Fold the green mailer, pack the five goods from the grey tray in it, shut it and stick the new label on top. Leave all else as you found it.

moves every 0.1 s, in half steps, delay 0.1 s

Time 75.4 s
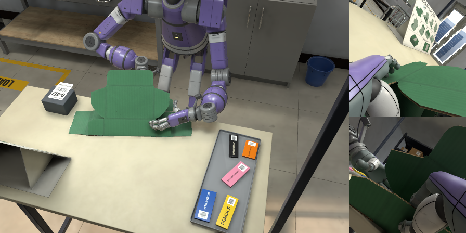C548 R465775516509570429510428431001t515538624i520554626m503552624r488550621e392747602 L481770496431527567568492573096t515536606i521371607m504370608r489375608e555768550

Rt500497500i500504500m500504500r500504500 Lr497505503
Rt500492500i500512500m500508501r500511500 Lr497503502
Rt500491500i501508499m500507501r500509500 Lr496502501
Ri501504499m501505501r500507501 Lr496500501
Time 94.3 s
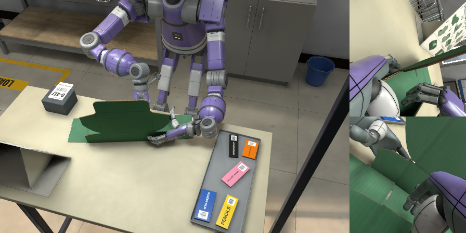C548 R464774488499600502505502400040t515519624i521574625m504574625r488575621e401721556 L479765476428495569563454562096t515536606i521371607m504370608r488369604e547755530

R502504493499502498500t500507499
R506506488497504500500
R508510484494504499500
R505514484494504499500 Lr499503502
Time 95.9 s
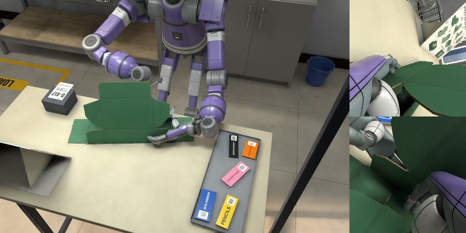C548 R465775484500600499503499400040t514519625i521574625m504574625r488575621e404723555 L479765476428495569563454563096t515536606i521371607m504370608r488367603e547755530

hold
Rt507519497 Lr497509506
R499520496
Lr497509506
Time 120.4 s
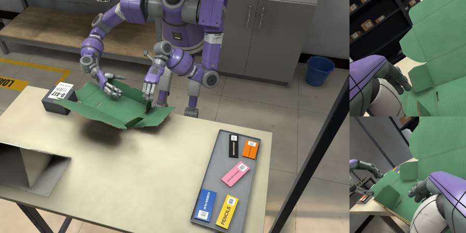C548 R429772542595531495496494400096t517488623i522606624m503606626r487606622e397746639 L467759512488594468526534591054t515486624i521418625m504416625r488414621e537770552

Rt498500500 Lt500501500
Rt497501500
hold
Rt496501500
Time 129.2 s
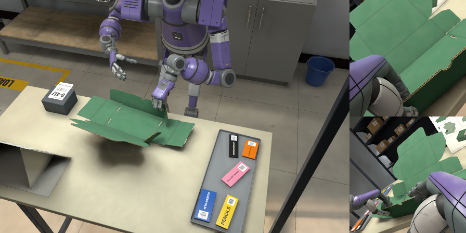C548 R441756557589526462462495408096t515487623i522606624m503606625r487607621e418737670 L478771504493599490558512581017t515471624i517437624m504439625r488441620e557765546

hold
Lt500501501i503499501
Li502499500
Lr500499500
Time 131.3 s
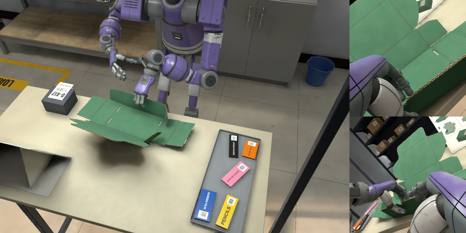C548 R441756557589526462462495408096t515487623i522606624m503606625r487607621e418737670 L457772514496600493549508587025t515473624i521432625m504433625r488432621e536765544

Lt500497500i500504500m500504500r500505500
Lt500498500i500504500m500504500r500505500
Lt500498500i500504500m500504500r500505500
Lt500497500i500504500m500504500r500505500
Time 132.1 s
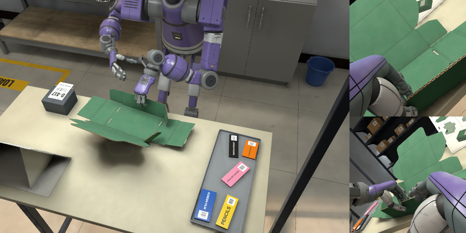C548 R441756557589526462462495408096t515487623i522606624m503606625r487607621e418737670 L457772513496600493549508587006t515464624i521443625m504443625r488446622e536765544

Lt500496500i500505500m500504500
Lt500496500i500505500m500505500
Lt500496499i500503499m500501500r500502500
Lt502484494i499509496m500503498
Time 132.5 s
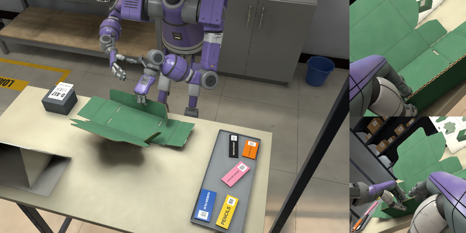C548 R441756557589526462462495408096t515487623i522606624m503606625r487607621e418737670 L457772513496600493549508587001t515463625i521447626m504447625r488449622e536765544

Lt503472486i498515492m501506496
Lt504469484i498517491m501507495r501505497
Li500519491m501508496r501506497
hold
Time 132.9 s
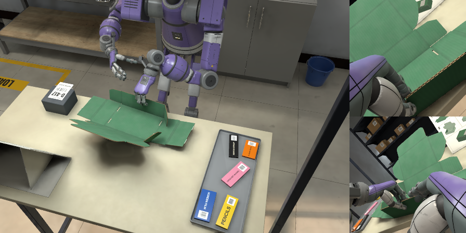C548 R441756557589526462462495408096t515487623i522606624m503606625r487607621e418737670 L457772513496600493550509586000t516460623i523447625m505448624r488450621e536765544

Lr501504498
Lr501505498
hold
L504500499
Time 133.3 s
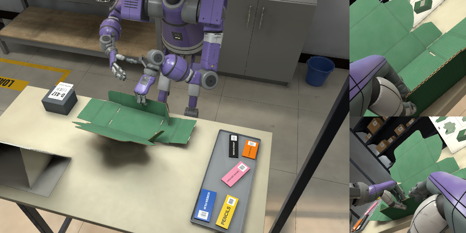C548 R441756557589526462462495408096t515487623i522606624m503606625r487607621e418737670 L457772513496600493550509586000t516460623i519447625m505448624r488451621e536765544

L519500495502504499500
L533500490506506498500
L540500489506508498500e543488477
L540500489508508497500e550482469
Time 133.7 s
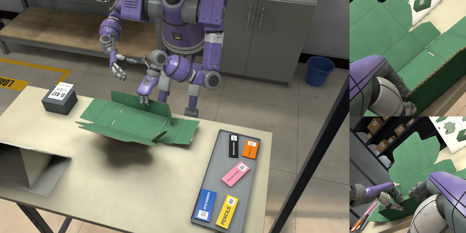C548 R441756557589526462462495408096t515487623i522606624m503606625r487607621e418737670 L462772512496600495552506585000t516460623i519447625m505448624r488451621e539765543

L540500489506508495500e544484476
L534500489505506496500e534492489
L521500494t503471485i501520490
hold
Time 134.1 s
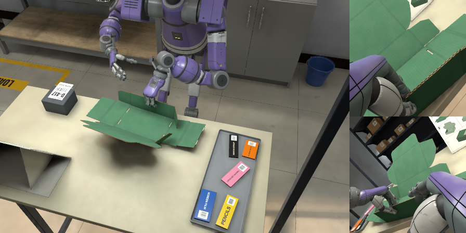C548 R441756557589526462462495408096t515487623i522606624m503606625r487607621e418737670 L470772510498600498557502582000t516460623i519447625m505448624r488451621e549762539

hold
R504522492501502502500 L497504500502500499500
R505544484501502504500e495518484 L499504498504500499500
R504556479501502504500e496526478 L499504498506500498500
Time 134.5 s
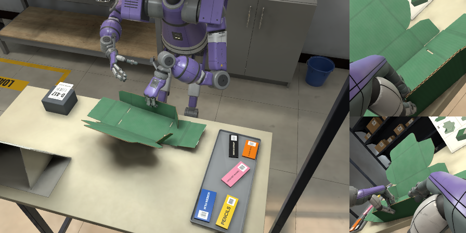C548 R441759556588527461461495408096t515487623i522606624m503606625r487607621e418738670 L470772510499600499557502582000t516460623i520447625m505449624r488452621e549762539

R504556479499502506500 L498504497506500498500
R506558478499502506500 L498504497505500496500
R505552481502502506500 L499504498505500496500
R503534488 L499504498
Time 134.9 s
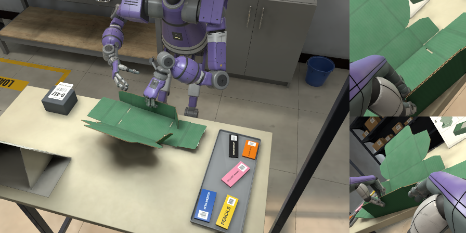C548 R443772551587530460460493408096t515487623i522606624m503606625r487607621e419746664 L469772510500600503557498582000t516460623i520447625m505449624r488452621e547761538

Lt501471485m500506497
L500504500502500499500
hold
R496500498
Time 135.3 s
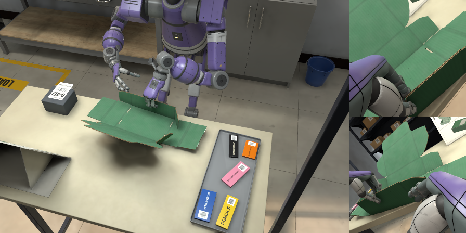C548 R443774551586531460460494408096t515487623i522606624m503606625r487607621e419746663 L469772510501600503557497582000t516460623i520447625m505449624r488452621e547761537

R486500488500506500500
R474500477500510500500
R471498469498510501500
R473496465500506500500
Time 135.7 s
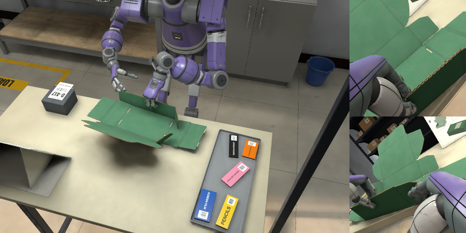C548 R438774547584531456456493411096t515487623i522606624m503606625r487607621e418747661 L469772510501600503557497582000t516460623i520447625m505449624r488452621e547761537

R476496463
R478498462500500500500
R483498458500496500500m501500500e464508460
R486498455500492500500e460506452
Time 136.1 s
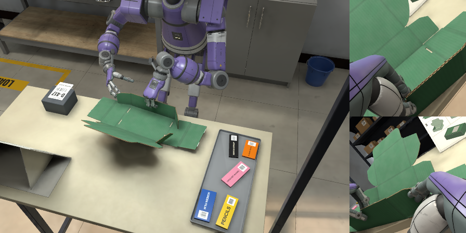C548 R434773540584531455455493411096t515487623i522604625m503606626r487607621e413749656 L469772510501600503557497582000t516460623i520447625m505449624r488452621e547761537

R493496455500492500500e462506451
R500496454500492500500i499502499
R510498457500492500500
R515498458500490500500i500503499
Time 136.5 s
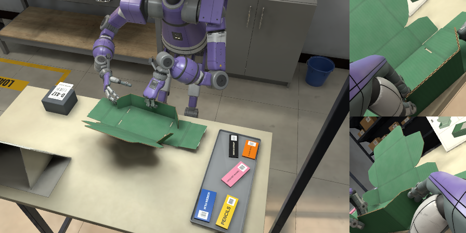C548 R434773531587531461461493408096t515488623i521604625m504606626r487607621e406751646 L469772510501600503557497582000t516460623i520447625m505449624r488452621e547761537

R523498462501490502500i500503499
R529498465500490503500
R532500473500492500500
R537500479500492500500
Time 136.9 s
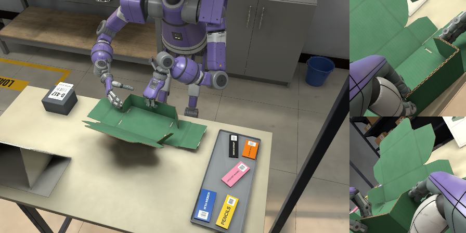C548 R439772523589531467468493406096t515487623i521607624m504606626r487607621e402753637 L469772510501600503557497582000t516460623i520447625m505449624r488452621e547761537

R540500487500492500500i501500500
R542500493500492500500
R529500498
R513500500500498500500
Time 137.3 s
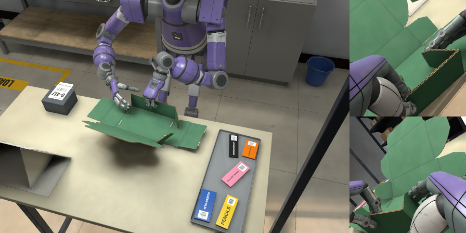C548 R447772521591531472473493404096t515487623i521607624m504606626r487607621e402754632 L469772510501600503557497582000t516460623i520447625m505449624r488452621e547761537

Ri500499500
Ri500497501
R494500499i500496501
R466498501501500502500i500495501
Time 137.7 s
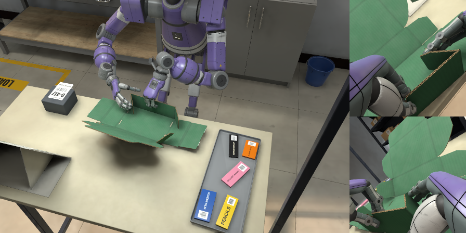C548 R447772521591531472473493404096t515487623i521606624m504606626r487607621e402755631 L469772510501600503557497582000t516460623i520447625m505449624r488452621e547761537

R435494505502502503500i500495501
R420486511512506509500i500494502e455450514 Lt500471486i499521490m500505498r500503499
R420480514520510512500i500498501e433416514
R423476502524512512500i500504500
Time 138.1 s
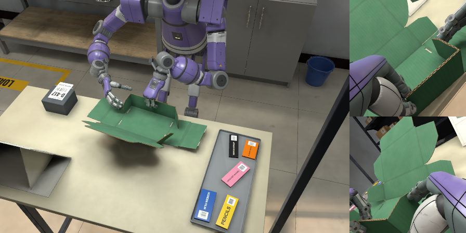C548 R434771523589536471470497405096t515487623i521599626m504606626r487607621e398750633 L469772510501600503556497582000t516460623i521447625m505449624r487452621e547761537

R431480483525510503500i500506499 Lt500471485i498519491
R438486459528510496500i500505499
R445492442530510490500
R446492433530512487500 Li499521490r501503499
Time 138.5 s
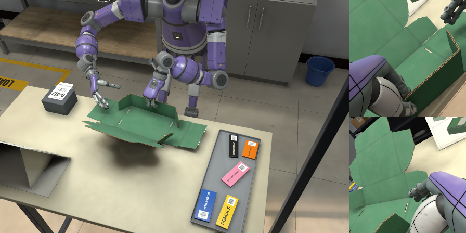C548 R421767518586542472464515408096t515487623i521605624m504606626r487607621e386735629 L469772510501600503556497582000t515460624i520447625m504449624r487452621e547761538

R446492433527512486500
R445492436527510486500
R447494435527510486500 Li498519490
R461500437527510486500
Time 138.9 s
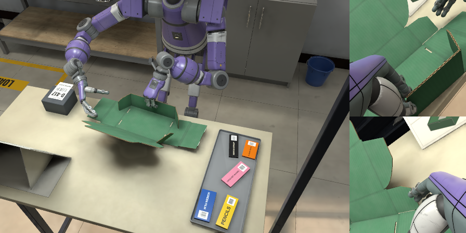C548 R408765503589538475460540417096t515487623i521606624m504606626r487607621e384736610 L469772510501600503556497583000t516460624i522447625m504449624r488452621e547761537

R481504439529510485500
R508510451521506484500
R529512465509504485500
R542514475502502486500
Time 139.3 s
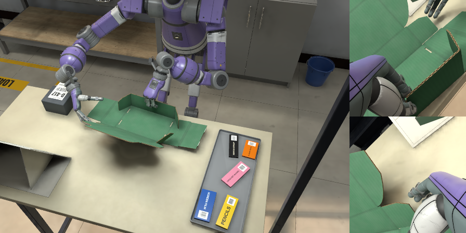C548 R407766493592532476462555426096t515487623i521606624m504606626r487607621e386737598 L469772510501600503556497582000t516460624i521447625m504449624r488452621e547761537

R544510478497500487500
R529508488495500491500
R510504497
hold
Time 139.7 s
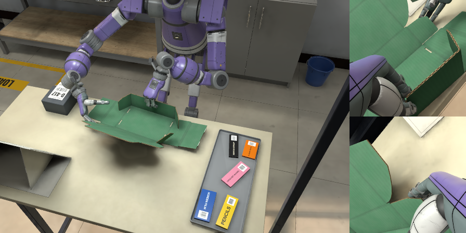C548 R415768490594524475466557425096t515487623i521606624m504606626r487607621e389742595 L469772510501600503556497582000t516460624i521447625m504449624r488452621e547761537

hold
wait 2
R503490513501502502500
R505480526501506502500
R511474534502508503500
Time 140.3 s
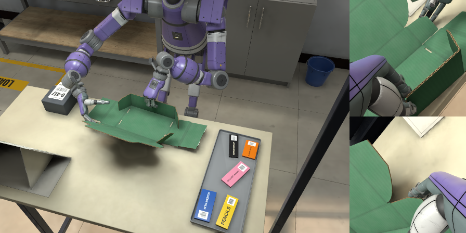C548 R415767491593525474464557426096t515487623i521606624m504606626r487607621e388741599 L469772510501600504557497582000t516460624i521447625m504449624r488452621e547761537

R517478532501510504500
R525478529501512504500
R528480526502512503500e478468537 Lt499471485i498519491m500504498r501504498
R532482521502512503500
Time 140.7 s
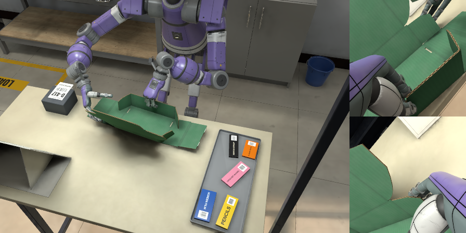C548 R418763497591528468458556429096t515487623i521606624m504607625r487607621e385737606 L469772510501600504557497582000t516460624i521447625m504449624r488452621e547761537

R536482517501512504500m499499500
R540484509501510504500
R541484504502510503500
R541488494502512503500
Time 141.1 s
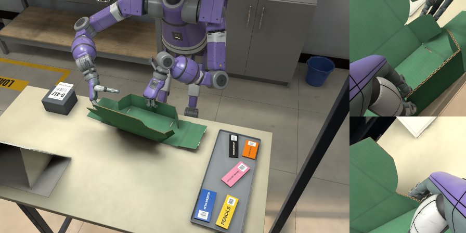C548 R426759500586532460449555434096t515487623i521606624m503607625r487607621e382732610 L469772510501600503556497582000t516460624i522447625m504449624r488452621e547761537

R540490489502512503500
R541494484502510503500m501499500
R538496481502510503500i501498501
R536498475501510504500
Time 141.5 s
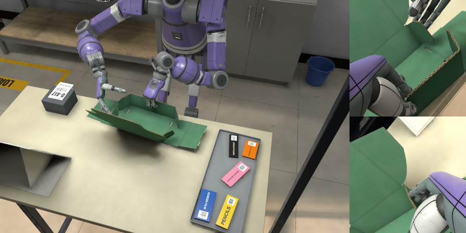C548 R433757498582534454443555439096t515487623i520607624m504606625r487607621e384736607 L469772510501600503556497583000t516460624i522447625m504449624r488452621e547761537

R534502471501510504500
R532506470501510502500i501497501
R528508471501508502500
R515506481501506502500
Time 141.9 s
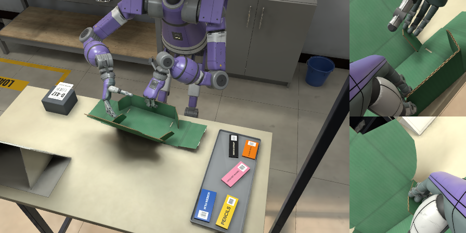C548 R439757493578537449437555444096t515488623i521606624m504606625r487607621e389742599 L469772510501600503556497583000t516460624i522447625m504449624r488452621e547761537

hold
R500502500
hold
Ri500501500
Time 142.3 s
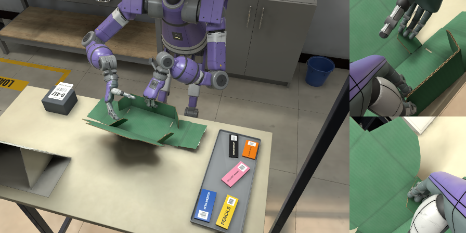C548 R441758490576538447435554446096t515488623i522604625m504606625r487607621e391745596 L469772510501600503556497583000t516460624i522447625m504449624r488452621e547761537

hold
R500502500
R500504500i499500500
Rm500501500
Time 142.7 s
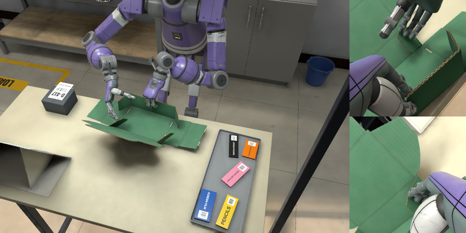C548 R441758490576538447435554446096t515487623i522605624m504606625r487607621e391745596 L469772510501600503556497583000t516460624i522447625m504449624r488452621e547761537

hold
hold
R478494520
R455488543500498500500m499501500
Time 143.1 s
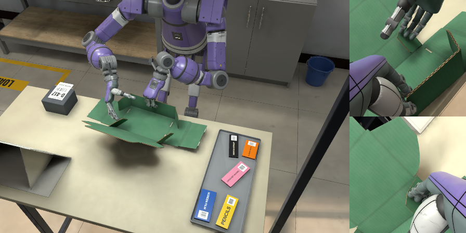C548 R441758491576537447436554446096t515487623i521605624m504606625r487607621e390744598 L469772510501600503556497583000t516460624i522447625m504449624r488452621e547761537

R443488554496492501500e452442572
R447490556492486499500
R449492558487478500500m500499500 L498502501
R450494559486472501500 L498498501
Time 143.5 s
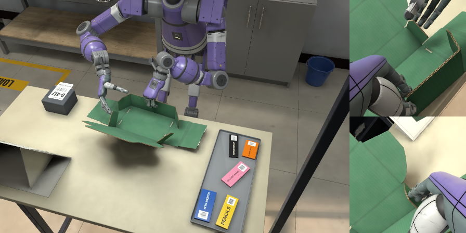C548 R431756500578536449438553442096t515487623i521606624m503607625r487607621e383735609 L469772510501600503556497583000t516460624i522447625m504449624r488452621e547761537

R451496558484472499500 L504498502500506500500
R457496556486476498500 L507498502500512500500
R474500551486484498500e492444542 L510500503500512500500
R498506550488492497500e497456535 L508500504498510501500
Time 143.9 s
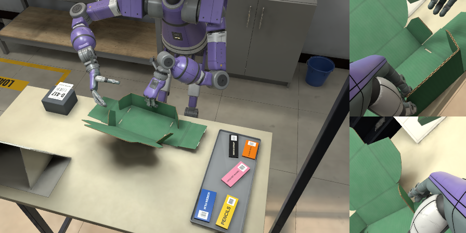C548 R422755513587531461450546426096t515487623i521605624m504606625r487607621e377717622 L470771510501600503560497580000t516460624i522447625m504449624r488453621e548761537

R514512550489496496500e499460531 L508500504498508501500
R514510545489498496500e501470527 L505500504498506501500
R511510534492500496500e504490525 L504502502497504502500
R510510530495500496500e509512528 L502502503497502502500
